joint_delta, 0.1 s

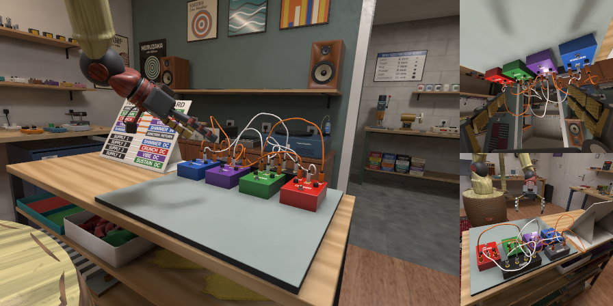R joints -40 13 32 109 -97 48 149, 594 208 168, 76 -32 -56, 39 92 0, 132. Torso joints 256. Camera 120 -207 253, 81 55 -20, 57 -82 4

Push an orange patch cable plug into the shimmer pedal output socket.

done
